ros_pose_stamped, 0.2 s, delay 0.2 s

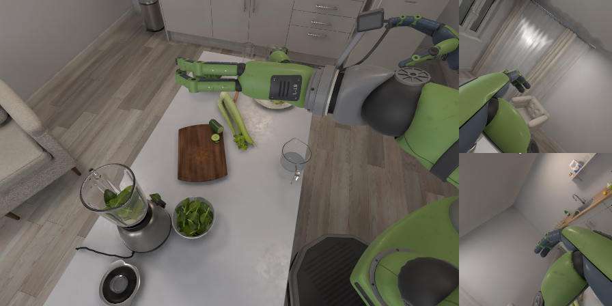R 507 -10 627, 57 82 -11, 82 -54 18, 118, tips 15 -28 141, 23 110 144, 6 110 144. L 528 439 719, 96 -2 -29, -5 -99 -12, 118, tips 15 50 124, 23 -134 127, 6 -135 127. Camera 212 613 956, 50 -26 -82, -47 -88 -1
right_pose: {position: {x: 0.5067, y: -0.0102, z: 0.6270}, orientation: {x: -0.624, y: -0.405, z: -0.618, w: 0.255}}
right_gripper: {position: 0.1181}
right_thumb: {thumb_x: 0.0151, thumb_y: -0.0277, thumb_z: 0.1408}
right_index: {index_x: 0.0232, index_y: 0.1101, index_z: 0.1438}
right_middle: {middle_x: 0.0062, middle_y: 0.1104, middle_z: 0.1438}
left_pose: {position: {x: 0.5284, y: 0.4395, z: 0.7186}, orientation: {x: -0.800, y: 0.059, z: -0.597, w: 0.034}}
left_gripper: {position: 0.1181}
left_thumb: {thumb_x: 0.0148, thumb_y: 0.0505, thumb_z: 0.1243}
left_index: {index_x: 0.0233, index_y: -0.1342, index_z: 0.1268}
left_middle: {middle_x: 0.0063, middle_y: -0.1347, middle_z: 0.1268}

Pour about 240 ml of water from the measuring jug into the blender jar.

right_pose: {position: {x: 0.5071, y: -0.0100, z: 0.6269}, orientation: {x: -0.624, y: -0.405, z: -0.618, w: 0.254}}
left_pose: {position: {x: 0.6017, y: 0.3955, z: 0.6523}, orientation: {x: -0.829, y: 0.176, z: -0.530, w: -0.022}}
left_thumb: {thumb_x: 0.0149, thumb_y: 0.0505, thumb_z: 0.1245}
left_index: {index_x: 0.0232, index_y: -0.1342, index_z: 0.1269}
left_middle: {middle_x: 0.0062, middle_y: -0.1347, middle_z: 0.1267}
